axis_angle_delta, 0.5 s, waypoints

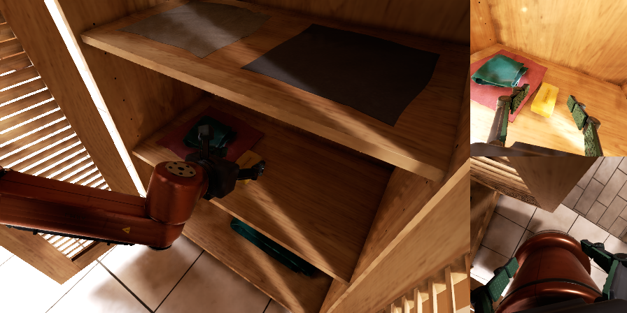R 267 -54 20, 0 0 -100, 0 -100 0, 138. L 423 499 78, 52 66 -54, 79 -61 0, 92. Camera 346 69 550, 10 68 -73, 99 -17 -2

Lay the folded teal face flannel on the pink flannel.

right position: 0.0 0.0 0.0
left position: -0.5 2.0 0.1; rotation: -0.64 0.50 0.58 0.7; gripper: 5.2
